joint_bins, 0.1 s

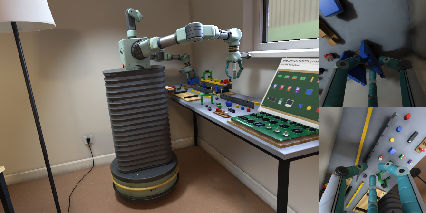R joints 107 53 -116 74 -107 98 -12, 553 -440 900, 0 0 -100, -100 0 0, 30, tips 0 -23 146, 20 11 146, -20 11 146. L joints 76 43 -78 46 -123 82 70, 661 458 782, 25 0 -97, 0 100 0, 34, tips 0 26 147, 21 -12 147, -21 -12 147. Torso joints 288. Base. Camera -241 -1632 1093, 24 94 -24, 96 -27 -10

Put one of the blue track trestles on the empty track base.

128 128 128 128 128 128 128 53 128 128 128 128 128 128 128 128 128 128 128 128 128 128 128 128 40 128 121 128 122 132 128 134 132 128 128 128 128 128
